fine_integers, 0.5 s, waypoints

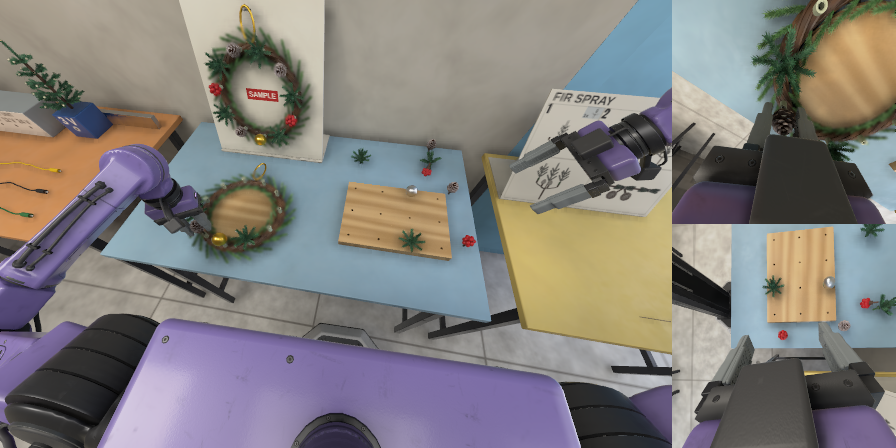R 458 -330 235, -6 57 -82, 99 11 0, 94. L 360 403 71, 0 0 -100, 50 -87 0, 33. Base. Camera 117 9 574, 51 7 -86, 13 -99 0
45841,-32976,23476,-17543,-19599,-5525,9400,36020,40287,7142,30328,8119,-5,3294,0,0,0

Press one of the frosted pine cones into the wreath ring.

45845,-32985,23469,-17542,-19597,-5525,9400,35892,40437,6146,30332,8111,2,2508,0,-5,0
